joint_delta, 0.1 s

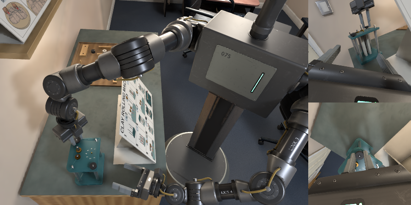R joints 108 -5 128 76 58 26 110, 607 -403 172, 0 0 -100, -100 4 0, 24. L joints 57 4 -99 62 19 17 -144, 601 -182 120, 29 -96 0, -83 -25 -50, 110. Torso joints 780. Base. Camera 808 41 920, -56 -31 -77, -56 83 7

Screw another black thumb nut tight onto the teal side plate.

R506503514505484506766476 L499500500499501501500500 B500500500
